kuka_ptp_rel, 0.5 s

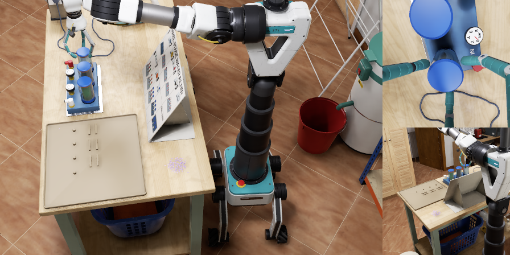R joints -22 111 -127 92 70 61 142, -234 -759 1001, 0 0 -100, -58 -81 0, 62, tips 0 -37 199, 35 14 199, -29 24 199. Torso joints 454. Base. Camera 1321 -378 2414, -62 4 -78, 5 100 1

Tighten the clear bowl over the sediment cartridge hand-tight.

PTP_REL {A1 -1.71, A2 4.87, A3 -2.01, A4 3.64, A5 -2.36, A6 3.35, A7 -0.80}
GRIP(65.9)
SET_index({index_x -2.3, index_y 3.7, index_z 0.0})
SET_middle({middle_x -1.9, middle_y -2.7, middle_z 0.0})
